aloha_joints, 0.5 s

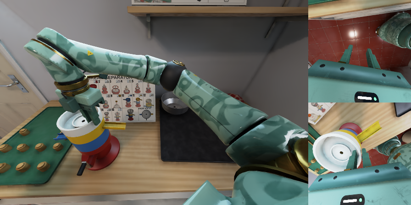R joints 102 9 -75 87 -136 135 79, 456 4 252, 0 0 -100, -76 -64 0, 16. L joints 123 80 -120 114 -119 101 -48, 402 412 128, 0 0 -100, -77 -64 0, 42. Torso joints 324. Base. Head -32 38. Camera 145 -45 513, 67 -42 -61, -53 -85 0
[2.153, 1.390, -2.097, 1.994, -2.079, 1.762, -0.841, 0.38, 1.786, 0.154, -1.302, 1.525, -2.381, 2.361, 1.380, 0.14, 0.324, 0.000, 0.000, 0.000, -0.554, 0.659]

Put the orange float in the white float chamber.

[2.153, 1.390, -2.097, 1.995, -2.079, 1.762, -0.840, 0.38, 1.849, 0.180, -1.297, 1.518, -2.343, 2.397, 1.342, 0.14, 0.324, 0.000, 0.000, 0.000, -0.554, 0.659]
